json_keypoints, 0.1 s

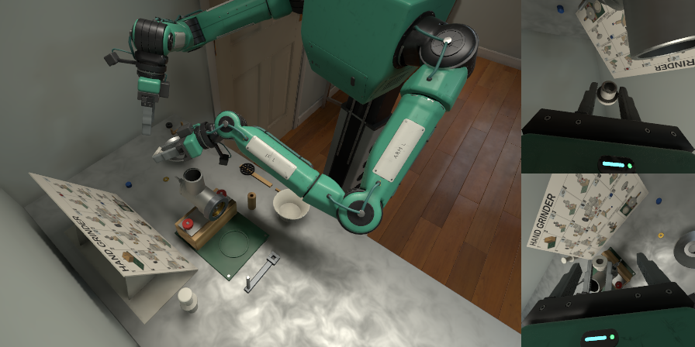R 674 -139 344, 40 22 -89, -34 -87 -37, 93. L 680 -83 280, 82 -43 -38, 56 77 32, 35. Base. Camera 788 507 864, -38 -51 -77, -81 58 2
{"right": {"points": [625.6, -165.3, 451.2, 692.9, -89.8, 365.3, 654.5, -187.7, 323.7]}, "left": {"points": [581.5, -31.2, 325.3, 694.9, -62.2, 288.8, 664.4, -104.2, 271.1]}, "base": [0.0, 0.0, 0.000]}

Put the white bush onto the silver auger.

{"right": {"points": [625.6, -165.3, 451.2, 692.9, -89.8, 365.4, 654.6, -187.7, 323.7]}, "left": {"points": [569.6, -75.4, 268.5, 684.8, -105.6, 241.5, 662.2, -130.8, 211.5]}}
